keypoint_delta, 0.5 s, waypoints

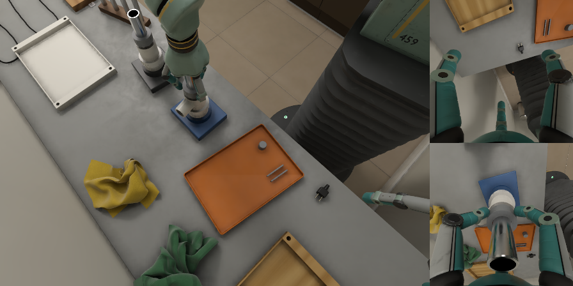R -72 495 339, 0 100 1, 100 1 -3, 52, tips 0 -32 146, 30 16 146, -30 19 146. L 314 391 -6, 0 100 0, -81 0 59, 142, tips 0 82 147, 71 -41 147, -71 -41 147. Base. Camera 1511, -3 94 34, 100 3 0

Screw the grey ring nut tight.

R501500500437500501562501498t500465500i529518500m470515500 L500500500500500500500500500 B500500500
